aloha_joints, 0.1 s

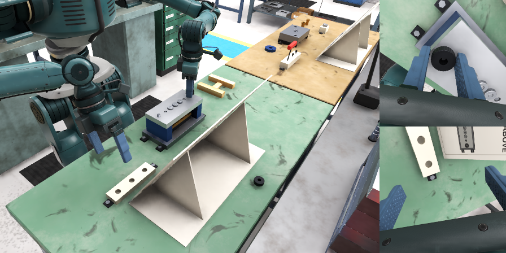R joints 73 61 -85 127 -121 80 -21, 423 -223 146, 35 0 -94, 94 -1 35, 104. L joints 54 45 -65 121 -113 100 98, 369 167 113, 0 0 -100, 50 -87 0, 33. Torso joints 480. Base. Camera 858 -526 644, -44 64 -63, 80 60 5
[0.935, 0.786, -1.135, 2.112, -1.971, 1.752, 1.715, 0.30, 1.282, 1.057, -1.481, 2.217, -2.112, 1.392, -0.361, 0.95, 0.480, 0.000, 0.000, 0.000]

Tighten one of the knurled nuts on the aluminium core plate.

[0.925, 0.784, -1.123, 2.112, -1.976, 1.759, 1.816, 0.15, 1.282, 1.056, -1.481, 2.217, -2.112, 1.393, -0.360, 0.95, 0.480, 0.000, 0.000, 0.000]
